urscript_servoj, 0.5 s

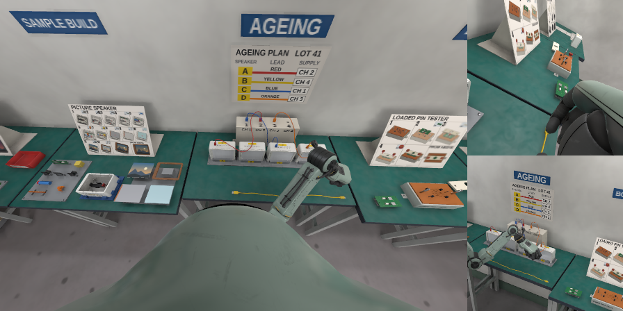R joints 44 17 114 -26 -98 44, 433 -443 919, 15 -6 -99, -12 -99 5, 18, tips 22 30 129, 23 82 130, 8 52 89, -13 48 79. Torso joints 605. Base. Camera 102 -1 1575, 58 -1 -81, -2 -100 0
servoj([0.7713, 0.2951, 1.9921, -0.4480, -1.7027, 0.7750])
rq_move(215)
set_thumb([0.022, 0.030, 0.129])
set_index([0.023, 0.082, 0.130])
set_middle([0.008, 0.052, 0.089])
set_ring([-0.013, 0.048, 0.079])
set_torso([0.605])
set_base([0.000, 0.000, 0.0000])

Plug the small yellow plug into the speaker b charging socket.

servoj([0.7797, 0.3002, 1.8105, -0.6811, -1.7330, 1.3985])
rq_move(214)
set_thumb([0.022, 0.029, 0.129])
set_index([0.023, 0.083, 0.131])
set_middle([0.007, 0.052, 0.089])
